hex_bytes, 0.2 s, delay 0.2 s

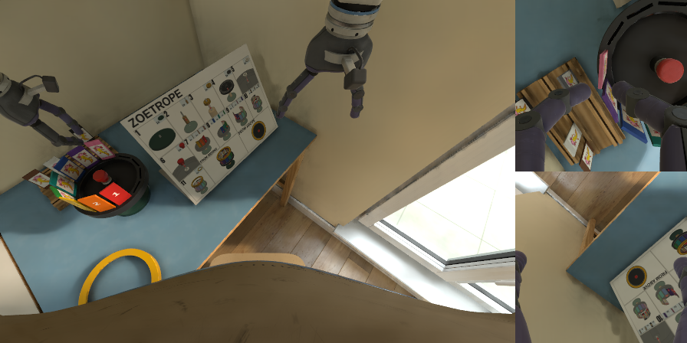R 119 284 301, 0 100 0, -100 0 0, 126, tips 0 -74 146, 0 74 147. L -441 382 323, 14 98 13, 41 6 -91, 18, tips 0 18 146, 0 -17 147. Base. Camera 1328, 0 86 50, 100 0 0

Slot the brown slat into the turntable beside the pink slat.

8028057FF8008008000008008008008008008005EA77787D84B8B06C7DB6800800800800800800800800800
